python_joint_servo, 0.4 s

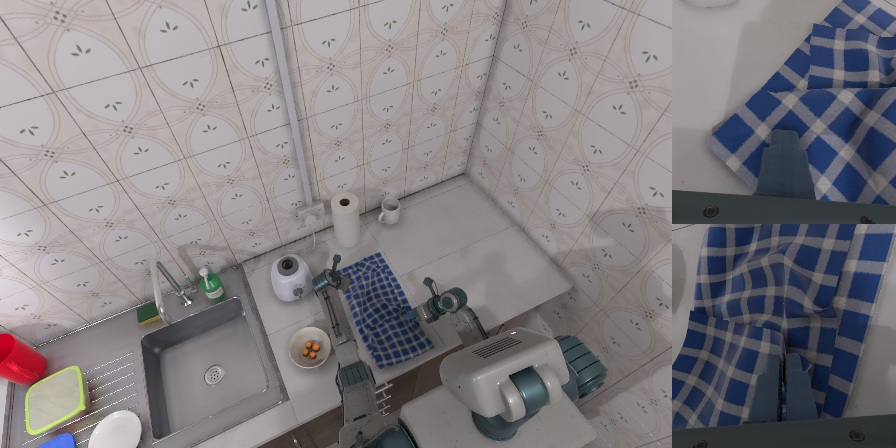R joints -1 0 114 34 -87 -2, 498 -126 908, 36 55 -75, 24 -83 -50, 3. L joints 38 -12 53 21 -66 -53, 768 3 877, 37 -51 -77, -81 -59 0, 0. Torso joints 857. Camera -10 277 2236, 60 -20 -77, -41 -91 -8
right.servo_j([-0.023, 0.002, 1.985, 0.589, -1.523, -0.029])
right.gripper.move(0.003)
left.servo_j([0.656, -0.204, 0.931, 0.372, -1.144, -0.928])
left.gripper.move(0.000)
torso.move(0.857)

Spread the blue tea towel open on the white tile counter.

right.servo_j([-0.023, 0.001, 1.986, 0.588, -1.524, -0.029])
right.gripper.move(0.002)
left.servo_j([0.584, -0.193, 1.062, 0.303, -1.163, -0.803])
